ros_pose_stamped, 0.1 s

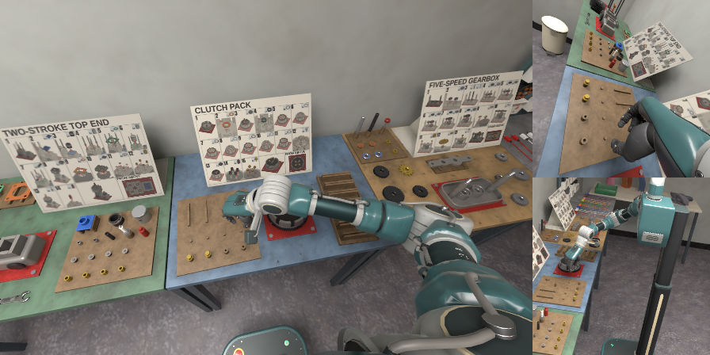R 432 5 910, 1 -1 -100, 53 85 0, 12, tips 14 28 124, 15 66 125, 6 44 74, -10 40 66, -22 40 59. Base. Head -11 53. Camera 126 -18 1528, 59 -11 -80, -19 -98 0
pose: {position: {x: 0.4318, y: 0.0050, z: 0.9097}, orientation: {x: 0.276, y: 0.961, z: -0.004, w: 0.007}}
gripper: {position: 0.0122}
thumb: {thumb_x: 0.0144, thumb_y: 0.0277, thumb_z: 0.1243}
index: {index_x: 0.0154, index_y: 0.0662, index_z: 0.1251}
middle: {middle_x: 0.0062, middle_y: 0.0436, middle_z: 0.0744}
ring: {ring_x: -0.0100, ring_y: 0.0402, ring_z: 0.0660}
little: {little_x: -0.0216, little_y: 0.0395, little_z: 0.0593}
base: {forward: 0.0000, left: 0.0000, turn_left: 0.000}
head: {pan: -0.192, tilt: 0.924}

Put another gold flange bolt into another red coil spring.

pose: {position: {x: 0.4133, y: 0.0508, z: 0.9044}, orientation: {x: 0.174, y: 0.985, z: -0.003, w: 0.003}}
gripper: {position: 0.0119}
thumb: {thumb_x: 0.0145, thumb_y: 0.0275, thumb_z: 0.1244}
index: {index_x: 0.0152, index_y: 0.0659, index_z: 0.1251}
middle: {middle_x: 0.0062, middle_y: 0.0437, middle_z: 0.0746}
ring: {ring_x: -0.0100, ring_y: 0.0401, ring_z: 0.0657}
little: {little_x: -0.0213, little_y: 0.0394, little_z: 0.0586}
base: {forward: 0.0000, left: -0.0001, turn_left: 0.000}
